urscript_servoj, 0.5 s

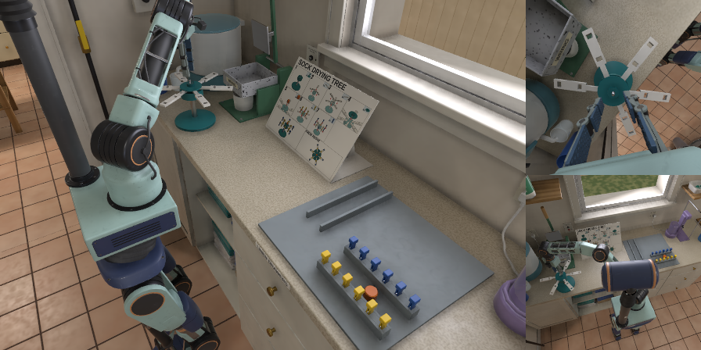R joints -35 49 43 58 -31 83 -71, 386 509 235, 0 0 -100, -63 -78 0, 46. Torso joints 431. Base. Camera -54 -780 793, 40 67 -63, 86 -51 0
servoj([-0.6079, 0.8502, 0.7515, 1.0090, -0.5410, 1.4547, -1.2349])
rq_move(170)
set_torso([0.431])
set_base([0.000, 0.000, 0.0000])

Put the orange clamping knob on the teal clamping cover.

servoj([-0.5644, 0.8165, 0.7702, 1.0701, -0.5353, 1.4377, -1.2347])
